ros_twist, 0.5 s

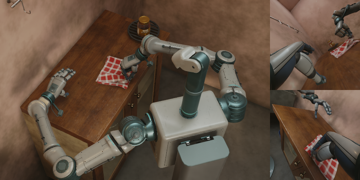R 475 118 948, -13 4 -99, 25 97 0, 0, tips 16 42 122, 17 55 121, 7 33 70, -8 29 64, -17 31 56. L 494 398 975, 56 -52 -64, -47 44 -76, 93, tips 15 10 122, 21 -104 119, 4 -105 123, -13 -106 120, -28 -101 98. Camera -656 421 2358, 59 -18 -79, -27 -96 1

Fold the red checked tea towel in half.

right_twist: {linear: {x: -0.029, y: 0.022, z: -0.022}, angular: {x: -0.04, y: -0.17, z: 0.09}}
right_gripper: {position: 0.000}
right_thumb: {thumb_x: 0.000, thumb_y: 0.000, thumb_z: 0.000}
right_index: {index_x: 0.000, index_y: 0.000, index_z: 0.000}
right_middle: {middle_x: 0.000, middle_y: 0.000, middle_z: 0.000}
right_ring: {ring_x: 0.000, ring_y: 0.000, ring_z: 0.000}
right_little: {little_x: 0.000, little_y: 0.000, little_z: 0.000}
left_twist: {linear: {x: 0.000, y: 0.000, z: 0.000}, angular: {x: 0.00, y: 0.00, z: 0.00}}
left_gripper: {position: 0.093}
left_thumb: {thumb_x: 0.000, thumb_y: 0.000, thumb_z: 0.000}
left_index: {index_x: 0.000, index_y: 0.000, index_z: 0.000}
left_middle: {middle_x: 0.000, middle_y: 0.000, middle_z: 0.000}
left_ring: {ring_x: 0.000, ring_y: 0.000, ring_z: 0.000}
left_little: {little_x: 0.000, little_y: 0.000, little_z: 0.000}
